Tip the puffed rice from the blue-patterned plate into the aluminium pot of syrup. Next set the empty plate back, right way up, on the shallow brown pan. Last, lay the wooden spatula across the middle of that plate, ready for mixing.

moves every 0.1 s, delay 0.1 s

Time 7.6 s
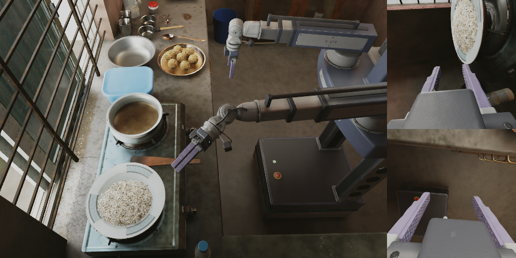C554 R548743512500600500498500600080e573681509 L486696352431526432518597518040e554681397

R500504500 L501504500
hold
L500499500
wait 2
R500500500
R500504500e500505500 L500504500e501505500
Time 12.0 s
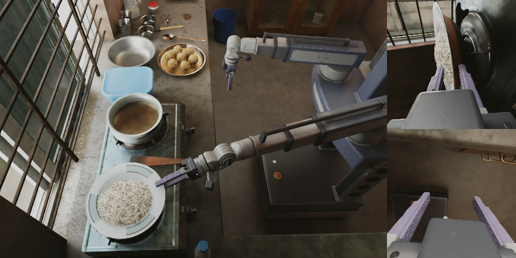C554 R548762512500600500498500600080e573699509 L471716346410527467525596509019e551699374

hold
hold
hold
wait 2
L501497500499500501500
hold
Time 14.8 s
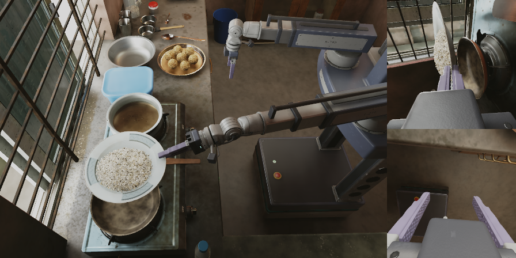C554 R548741513500600500498500600080e573679509 L474695368406526477527596502003e557679388

L503497543483506498500
L502496537480505498500
L502494532480505498500
L502493527480504499500
L501492524480503499500
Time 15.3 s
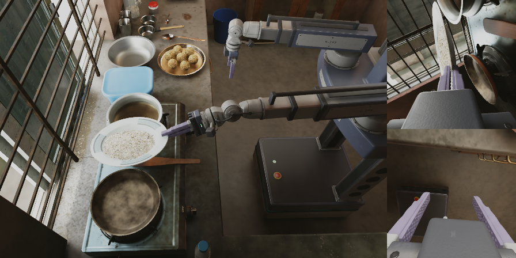C554 R548741513500600500498500600080e573679509 L475694387406524476531589466003e559679402

L501492520480502499500
L500492516480501499500
L500491512482500499500
L500491511484500500500
L500492509486501500500
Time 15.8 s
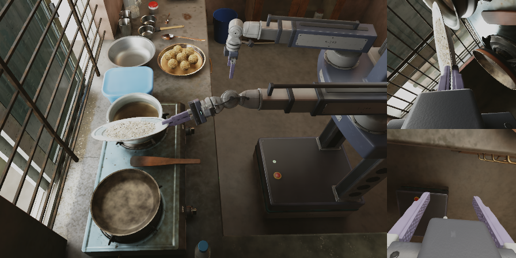C554 R548741513500600500498500600080e573679509 L475691395406520471534573440003e558679412

L499492509487501500500
L499492509487500500500
L499492510488500500500
L499492510488500500500
L500492510488500500500
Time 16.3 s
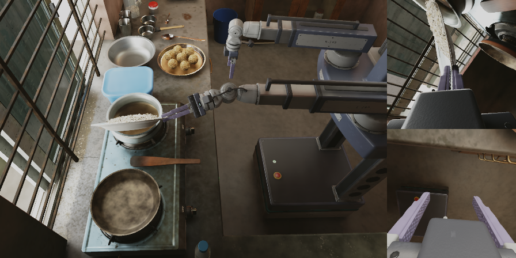C554 R548741513500600500498500600080e573679509 L474689399407516468535559427003e557679417

L500492511488500500500
L499491512488500500500
L499491511487500500500
L498491512487500500500
L498491513488500500500
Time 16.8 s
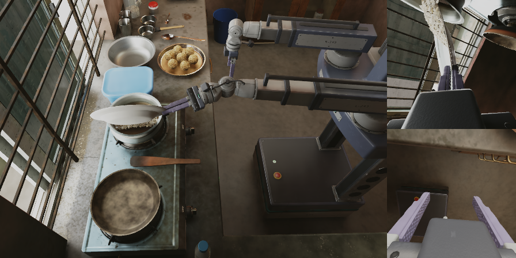C554 R548741513500600500498500600080e573679509 L473686405407511465537542417003e556679424

L498491514488500500500
L498491515488500500500
L499491516487500500500
L498490518486500500500
L498489520484500500500
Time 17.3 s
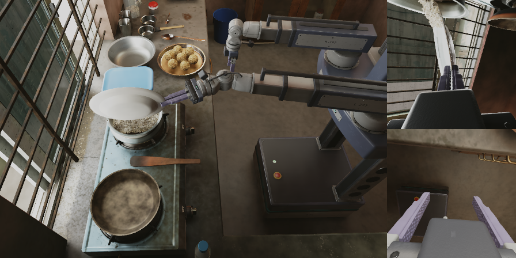C554 R548741513500600500498500600080e573679509 L472683413408506462538522410003e555679431

L497487523482500499500
L496486525480500499500
L496485527479500499500
L497485527479501499500
L498485527479501499500
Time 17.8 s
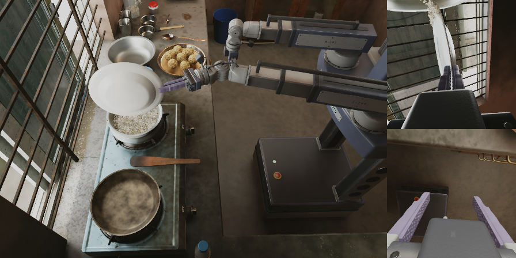C554 R548741513500600500498500600080e573679509 L470676426407496462538486408003e552679442

L498486527479500499500
L498486526479500499500
L498487524479500499500
L498488520481500499500
L499489518483500499500
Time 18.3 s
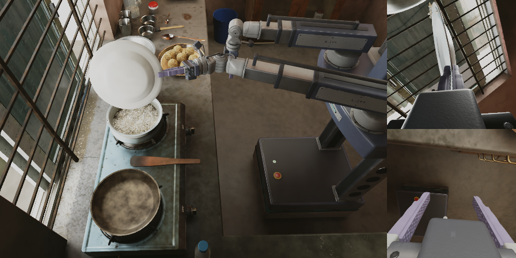C554 R548741513500600500498500600080e573679509 L469672438407488465537457418003e551679451

L499491513486500500500
L499493509490500500500
L499495504495500501500
L500496501498500501500
L501497500
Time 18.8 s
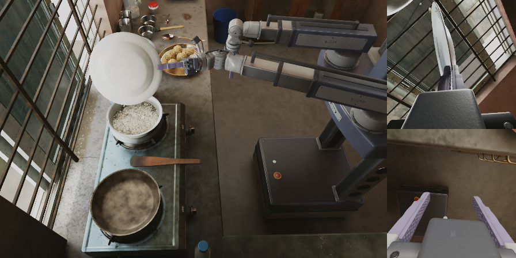C554 R548741513500600500498500600080e573679509 L468670442407485467536445425003e550679454

hold
hold
hold
hold
L501497498
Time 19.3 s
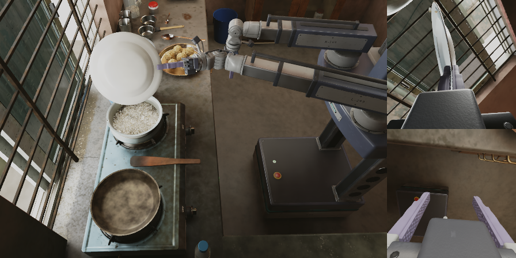C554 R548741513500600500498500600080e573679509 L468670442407485467536445425003e550679454

hold
hold
hold
L502499496503500502500
L503501492508500502500
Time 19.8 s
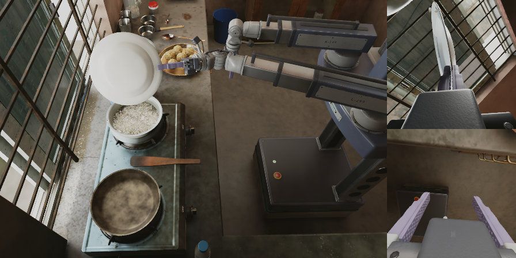C554 R548741513500600500498500600080e573679509 L469670441407485467536446424003e550679453

L503504486514500503500
L503507481518500503500
L503508478519500504500
L504508477520500504500
L503509478520500504500
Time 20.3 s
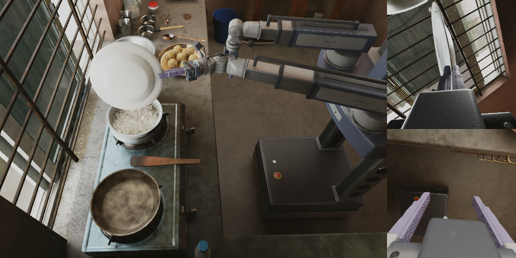C554 R548741513500600500498500600080e573679509 L470674432407492463537472412003e552679448

L503509477520500504500
L502509477520499504500
L503509476520499504500
L504509476519500504500
L504509476519500504500
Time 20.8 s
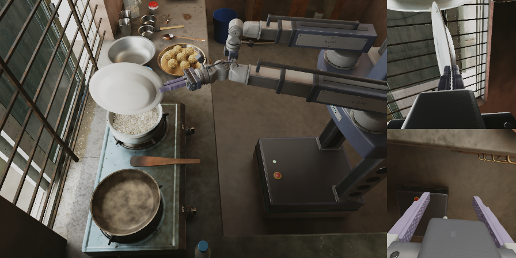C554 R548741513500600500498500600080e573679509 L471680420408502462538509408003e553679439

L504509476520500504500
L503509477520500504500
L503509476520500504500
L503508477519499504500
L503508477520499504500
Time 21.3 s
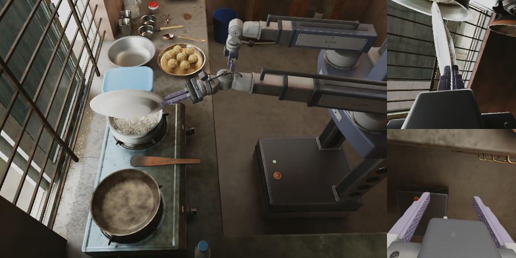C554 R548741513500600500498500600080e573679509 L472685409407510464537538416003e555679428

L503508479520500504500
L503507478520500504500
L504507479520499504500
L503506478519499504500
L502506476519499504500
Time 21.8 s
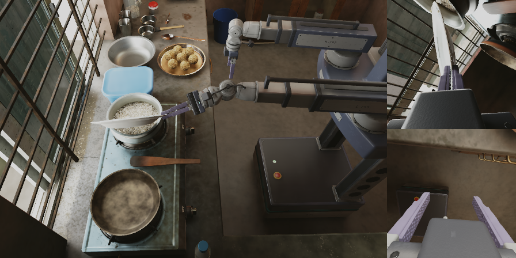C554 R548741513500600500498500600080e573679509 L474690399407518468536567435003e557679417

L501505475519498504500
L501505474520498504500
L501504472520497504500
L500503470520497505500
L500503468519497505500
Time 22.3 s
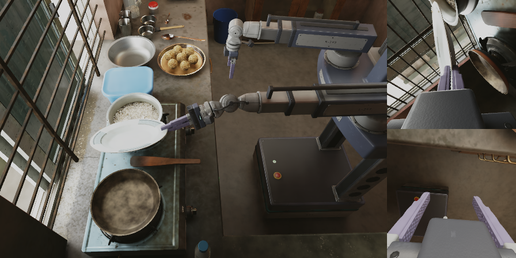C554 R548741513500600500498500600080e573679509 L474694385407524472533587463003e557679404

L499502466519496505500
L499501464519496505500
L498500462519495505500
L498500459518494505500
L498499455516493505500
